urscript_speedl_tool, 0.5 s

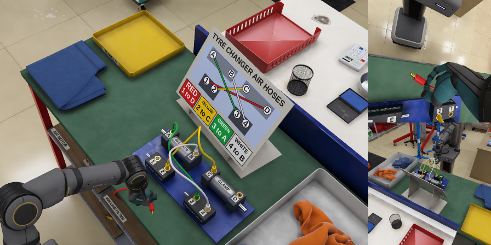R -55 1220 622, 66 74 12, -75 66 7, 0, tips 16 30 91, 18 45 93, 6 38 53. Base. Camera 1315, 3 80 61, 100 -4 0

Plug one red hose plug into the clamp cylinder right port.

speedl(in_tool([0.000, 0.000, 0.000, 0.00, 0.00, 0.00]), a=5)
rq_move(255)
set_thumb([0.000, 0.000, 0.000])
set_index([0.000, 0.000, 0.000])
set_middle([0.000, 0.000, 0.000])
set_base([0.000, 0.000, 0.000])
